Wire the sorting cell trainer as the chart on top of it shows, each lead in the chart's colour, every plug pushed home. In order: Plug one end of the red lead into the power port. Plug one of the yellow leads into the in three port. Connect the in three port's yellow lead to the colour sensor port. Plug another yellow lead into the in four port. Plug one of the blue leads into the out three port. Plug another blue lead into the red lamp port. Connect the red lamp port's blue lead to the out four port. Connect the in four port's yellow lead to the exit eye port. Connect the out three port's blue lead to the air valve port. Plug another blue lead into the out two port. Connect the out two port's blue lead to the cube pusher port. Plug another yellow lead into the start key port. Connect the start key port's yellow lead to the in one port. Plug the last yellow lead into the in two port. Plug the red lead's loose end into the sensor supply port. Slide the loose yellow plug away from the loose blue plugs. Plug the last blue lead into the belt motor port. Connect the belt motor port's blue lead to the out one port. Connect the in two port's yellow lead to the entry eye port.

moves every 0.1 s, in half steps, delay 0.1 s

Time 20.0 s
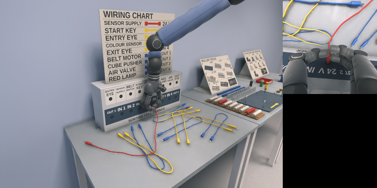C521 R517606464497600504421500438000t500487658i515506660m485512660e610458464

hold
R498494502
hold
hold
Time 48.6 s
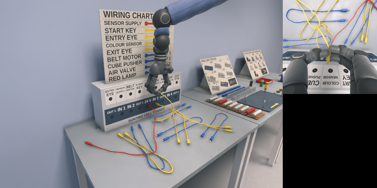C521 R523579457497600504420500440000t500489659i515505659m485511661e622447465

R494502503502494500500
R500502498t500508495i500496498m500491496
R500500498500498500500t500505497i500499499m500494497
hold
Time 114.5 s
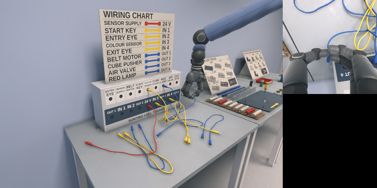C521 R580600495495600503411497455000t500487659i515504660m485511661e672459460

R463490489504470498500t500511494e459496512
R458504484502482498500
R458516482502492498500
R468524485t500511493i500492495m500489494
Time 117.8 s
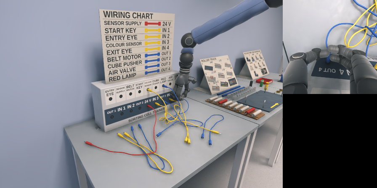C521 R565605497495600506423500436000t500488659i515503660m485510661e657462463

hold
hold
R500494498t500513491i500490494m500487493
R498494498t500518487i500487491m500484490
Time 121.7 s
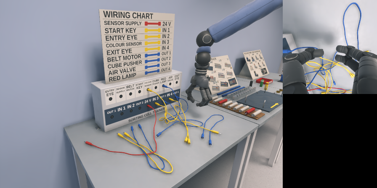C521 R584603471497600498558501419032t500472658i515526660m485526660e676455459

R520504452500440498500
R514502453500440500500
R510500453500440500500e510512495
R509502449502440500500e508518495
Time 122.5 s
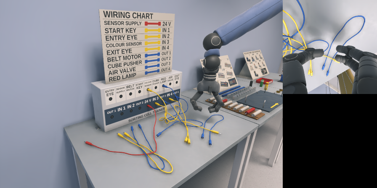C521 R589605451500600498600500493032t500472658i515526660m485526660e679457458

R507502449502440500500
R507502449500440500500e498498502
R507502449500440500500
R505504449500440500500
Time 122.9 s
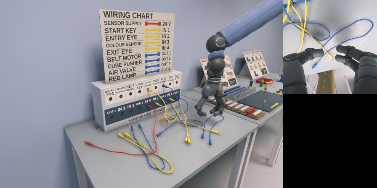C521 R591606441500600499593500536032t500472658i515526660m485526660e678457458

R508508451500442500500e510524495
R508512455500444502500e507524493
R509518465500452502500
R502518476500462502500
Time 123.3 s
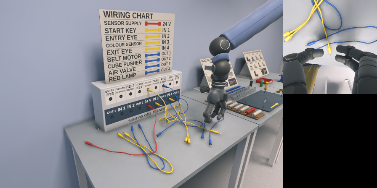C521 R592609432500600500570500571032t500472658i515526660m485526660e678461458

R501516486500476500500
R501512494500486500500
R502506496
R500502496
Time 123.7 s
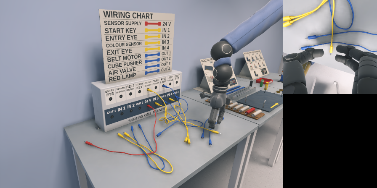C521 R592612430500600500557500582032t500472658i515526660m485526660e676462458

hold
R500498498
hold
hold
R504504498t500506500i500495500m500495500
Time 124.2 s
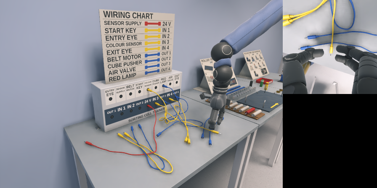C521 R592613429500600500558501582032t500472658i515526660m485526660e676462458

R510512495502500500500
R516520495i500495500m500495500
R518526494500502500500t500503500i500495500m500495500
R516528497500502500500
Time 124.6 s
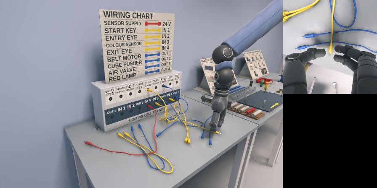C521 R595617429500600500558500581021t500478658i515521660m485521660e677464458

R510526497t500502500
R504522496t500500499
R500518496t500501500
R498512498t500500499i500498499m500498499
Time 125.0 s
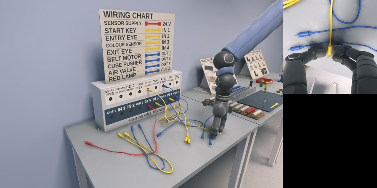C521 R596623429500600500558500581017t500479658i515518660m485518660e675466458

R496506502t500501501i500501500m500500501
R491502507i500501500m500501500
R485500509e480496506
R481500512e478498506
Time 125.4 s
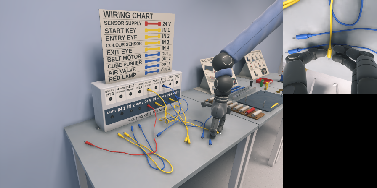C521 R594624430500600500558500581015t500480658i515518660m485518660e673467459

R479500514t500503501i500496501m500496501
R485500509t500504501
R490500505i500496501
Rt500503500i500495500m500495500
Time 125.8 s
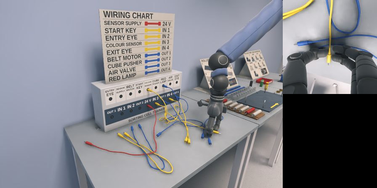C521 R591624433500600500558500581008t500484658i515515660m485514660e670466460

Rt500503500i500495500m500495500
Rt500503500i500495500
Rt500498500i500496500m500501500
R500502498i500495500
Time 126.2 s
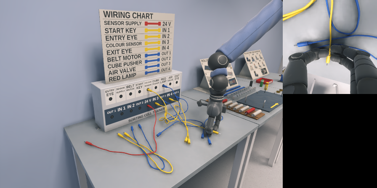C521 R591624433500600500558500581003t500486658i515510660m485512660e670467460

Ri500495500
Rt500499501
Ri500496501
Rt500501500i500500501
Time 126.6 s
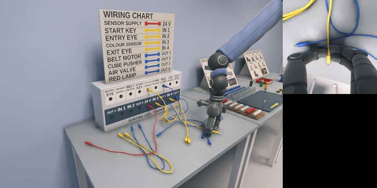C521 R591624433500600500558500581003t500484658i515506659m485512659e670467460

Rt500503499i500499499m500498499
R500500496t500506498i500497498m500496499
R500496496t500509496i500494497m500493497
R500488496t500510495i500493496m500492497
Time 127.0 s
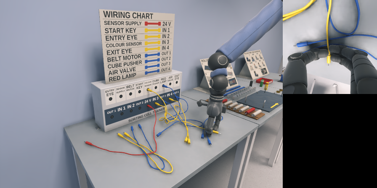C521 R591624433500600500558500581000t500486657i515505659m485512659e670467460

R501478494500504500500i500492496m500492496
R505468489500510500500t500508496i500494497m500493497
R514462479500522498500t500505498i500496498m500496498
R521460466500532498500t500503499i500497499m500496499
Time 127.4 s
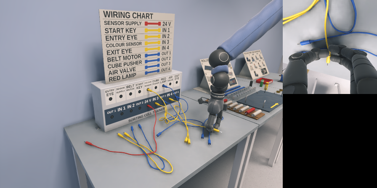C521 R592618431500600500565500576000t500487658i515505659m485511659e674465459

R530462455500546498500t500504499
R535464447500554500500t500502499i500498499m500497499
R539464444500560500500m500497499
R535466447500562500500e541490486
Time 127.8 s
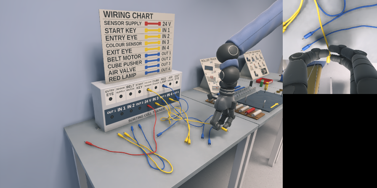C521 R599611421500600500588500547000t500486658i515505660m485511660e682463456

R527468463498562498500e531488489
R516468482498562498500e527488489
R501470510498562498500e523488492
R487472533498560500500e518484494
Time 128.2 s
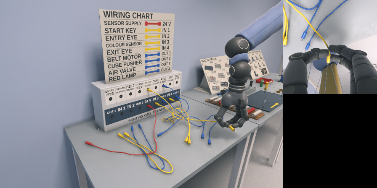C521 R603605418500600499600500504000t500486658i515505660m485512660e688461454

R477474552500560500500
R473474561500560500500
R472472563500562498500
R470472565500562500500
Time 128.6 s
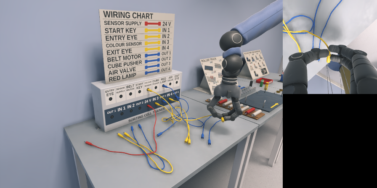C521 R598600430500600498592500460000t500486658i515505660m485512660e689458454

R470472563500562500500
R472472563500562500500
R472472563500560500500
R472474563500560500500
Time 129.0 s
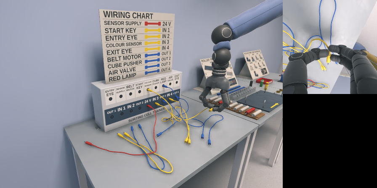C521 R592594444499600498565499424000t500486658i515505660m485512660e688457455

R472474563502562502500e490488505
R470472563502562502500
R472472563502560500500
R472474563502560500500
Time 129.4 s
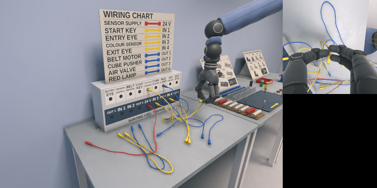C521 R585590458497600499526499403000t500486658i515505660m485511660e685455456

R472472563502562502500
R472472563500562502500
R472472563500562502500
R469472561502560500500e473496511
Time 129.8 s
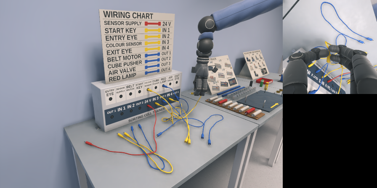C521 R579584472496600500481499402000t500486658i515505660m485511660e681455457

R469472561502560500500e469494511
R469472561502562500500e467496511
R471476557502560500500e467494511
R470482551502556500500
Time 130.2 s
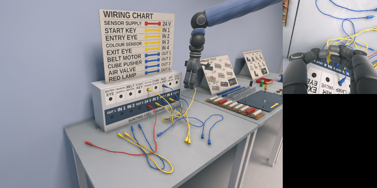C521 R573580485496600502440499420000t500486658i515505660m485511660e674453460

R476488540502546500500
R480498528502536500500
R489504515502522500500
R496504504502510500500
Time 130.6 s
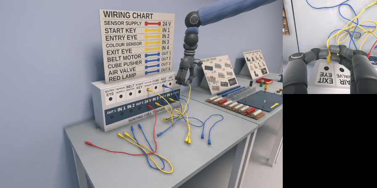C521 R568580492497600503421500439000t500486658i515505660m485511660e669454461

R500502498
R500500496502502502500
hold
R500496498500500500500
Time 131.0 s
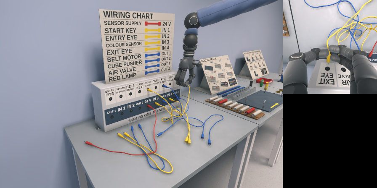C521 R568580492496600504420500441000t500486658i515505660m485511660e669454461

hold
hold
hold
R500496500
R496496502
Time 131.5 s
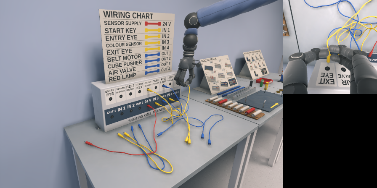C521 R568580492497600504420500440000t500486658i515505660m485511660e668454461

R494496505502498502500
R495496507
R497494506502498502500
R494494505
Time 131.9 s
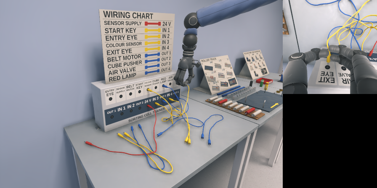C521 R567580494496600505420499439000t500486658i515505660m485511660e668454461

R496496504504500502500
R496496504
R496498504
R495502507500498500500
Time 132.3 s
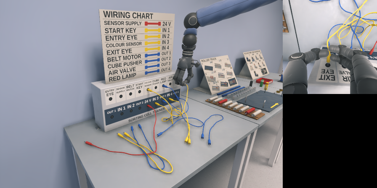C521 R566580495495600506421500439000t500486658i515505660m485511660e667455462

R494502505
R496498504
R496496504
R495494507
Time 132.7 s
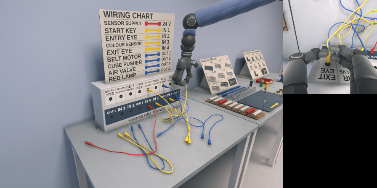C521 R565581497495600506421500439000t500486658i515505660m485511660e666455462

R493494507
R495496507
hold
hold
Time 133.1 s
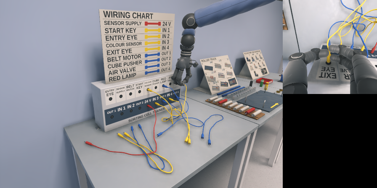C521 R565581498495600506421500439000t500486658i515505660m485511660e665455462

hold
hold
R494494503
hold
R491494507
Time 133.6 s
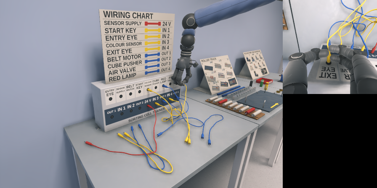C521 R564581498495600506421500439000t500486659i515505660m485511660e665455462

R491494509t500504498i500497499
R489494511m500496498
R487494511t500505497i500496498
Rt500506497m500495498
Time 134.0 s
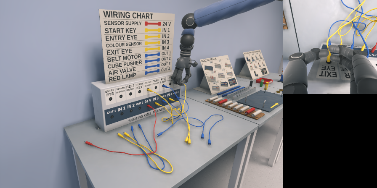C521 R564581499495600506421500439000t500486659i515505660m485511660e663455462

R492496505i500495497
hold
Rt500507497m500494498
Rt500507496i500494497m500494497
